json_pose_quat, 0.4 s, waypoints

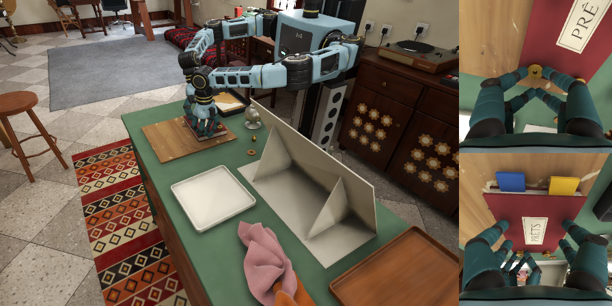R 538 -33 56, -1 40 -92, -100 -2 0, 80, tips 19 -48 131, 19 48 131, -19 48 132, -19 -48 131. L 572 96 49, 0 0 -100, -96 -28 0, 17, tips 20 16 130, 19 -17 130, -19 -5 126, -19 6 127. Base. Camera 892 888 621, -37 -69 -62, -88 47 0
{"right": {"position": [0.538, -0.033, 0.056], "rotation": [0.142, -0.699, 0.686, 0.144], "gripper": 0.080, "thumb": [0.019, -0.048, 0.131], "index": [0.019, 0.048, 0.131], "middle": [-0.019, 0.048, 0.132], "ring": [-0.019, -0.048, 0.131]}, "left": {"position": [0.572, 0.096, 0.049], "rotation": [0.001, 0.801, -0.599, 0.000], "gripper": 0.017, "thumb": [0.020, 0.016, 0.130], "index": [0.019, -0.017, 0.130], "middle": [-0.019, -0.005, 0.126], "ring": [-0.019, 0.006, 0.127]}, "base": [0.000, 0.000, 0.000]}

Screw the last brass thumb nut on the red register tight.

{"right": {"position": [0.538, -0.033, 0.046], "rotation": [0.143, -0.698, 0.686, 0.147], "gripper": 0.065, "thumb": [0.020, -0.043, 0.132], "index": [0.019, 0.039, 0.132], "middle": [-0.019, 0.049, 0.132]}, "left": {"position": [0.583, 0.097, 0.047], "rotation": [0.001, 0.615, -0.788, -0.001], "gripper": 0.002, "thumb": [0.019, -0.004, 0.121], "index": [0.019, 0.012, 0.115], "middle": [-0.019, 0.012, 0.116], "ring": [-0.019, -0.012, 0.117]}}
